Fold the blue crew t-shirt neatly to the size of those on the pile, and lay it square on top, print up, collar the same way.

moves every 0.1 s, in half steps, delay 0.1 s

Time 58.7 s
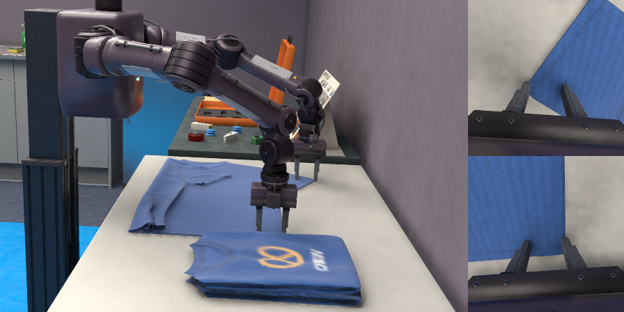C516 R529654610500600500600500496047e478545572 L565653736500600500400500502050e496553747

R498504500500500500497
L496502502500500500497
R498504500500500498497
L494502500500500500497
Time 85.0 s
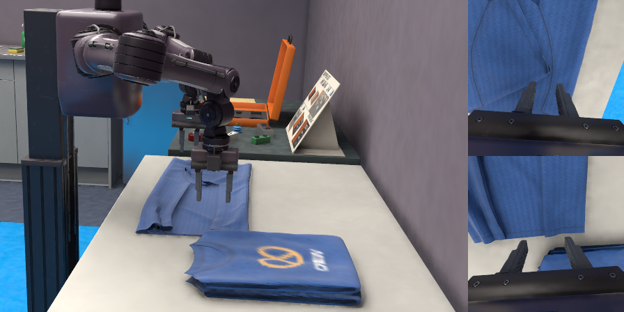C516 R493632611500600500600500495060e455541553 L469635741497600500400497502032e441552804

hold
hold
hold
B498496506
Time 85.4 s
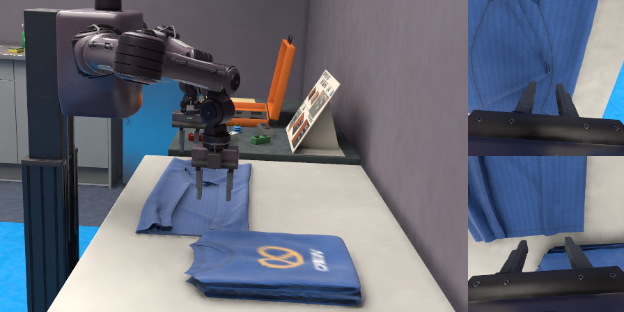C516 R493631611500600500600500495060e455540553 L469635741497600500400497502032e441552804

B493489517
R496498498 B489480529
B485472539
B481465548
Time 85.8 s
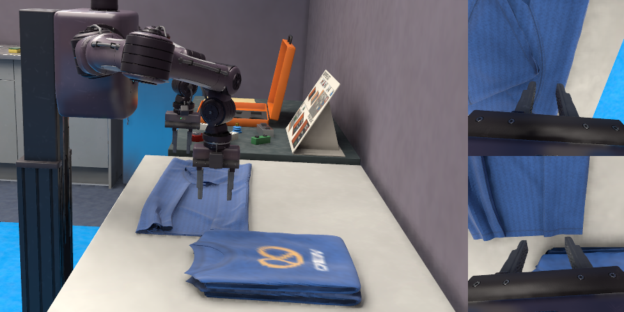C516 R493631611500600499600500504060e460540550 L458635738497600500400497493032e425552799

B478459557
B476454564
B475451570
B474448574
